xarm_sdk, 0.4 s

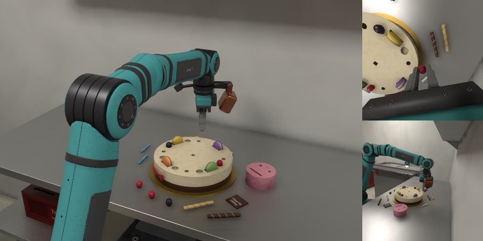R 849 -26 904, 0 0 -100, 92 39 0, 19. Camera -293 -430 1489, 83 35 -43, 39 -92 1
arm.set_servo_cartesian([848.7, -26.2, 904.4, -180.0, 0.0, 113.2])
arm.set_gripper_position(146)

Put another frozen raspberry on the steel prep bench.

arm.set_servo_cartesian([900.4, -54.6, 845.1, -179.8, -0.2, 113.3])
arm.set_gripper_position(94)
